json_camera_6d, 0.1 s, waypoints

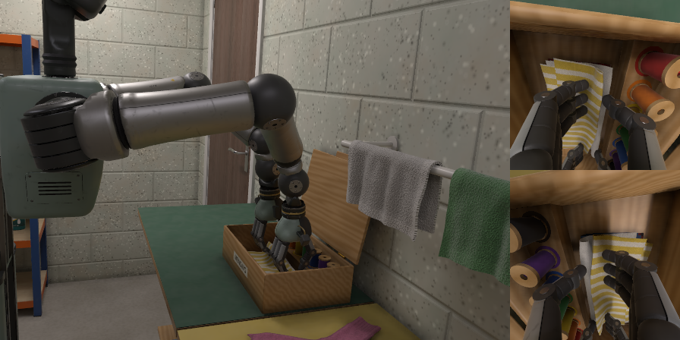R 100 254 1138, 2 96 27, -95 11 -29, 25, tips 0 -22 145, 23 20 147, 0 21 147, -23 20 147. L 51 222 1282, 5 98 19, 94 -11 32, 21, tips 0 20 145, 23 -18 146, 0 -18 147, -23 -18 147. Base. Camera 527, 6 -98 -20
{"right": {"position": [0.100, 0.254, 1.138], "rotation": [0.310, 0.246, -0.918, -0.950, 0.105, -0.292], "gripper": 0.025, "thumb": [0.000, -0.022, 0.145], "index": [0.023, 0.020, 0.147], "middle": [0.000, 0.021, 0.147], "ring": [-0.023, 0.020, 0.147]}, "left": {"position": [0.051, 0.222, 1.282], "rotation": [-0.331, -0.164, 0.929, 0.942, -0.113, 0.316], "gripper": 0.021, "thumb": [0.000, 0.020, 0.145], "index": [0.023, -0.018, 0.146], "middle": [0.000, -0.018, 0.147], "ring": [-0.023, -0.018, 0.147]}, "base": [0.000, 0.000, 0.000]}

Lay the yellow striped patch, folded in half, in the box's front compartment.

{"right": {"position": [0.103, 0.252, 1.139], "rotation": [0.313, 0.248, -0.917, -0.945, 0.173, -0.276], "gripper": 0.024, "thumb": [0.000, -0.023, 0.145], "index": [0.023, 0.020, 0.147], "middle": [0.000, 0.020, 0.147], "ring": [-0.023, 0.020, 0.147]}, "left": {"position": [0.055, 0.219, 1.283], "rotation": [-0.327, -0.160, 0.931, 0.936, -0.188, 0.297], "gripper": 0.021, "thumb": [0.000, 0.020, 0.145], "index": [0.023, -0.018, 0.146], "middle": [0.000, -0.018, 0.147], "ring": [-0.023, -0.017, 0.147]}, "base": [0.000, -0.001, 0.000]}
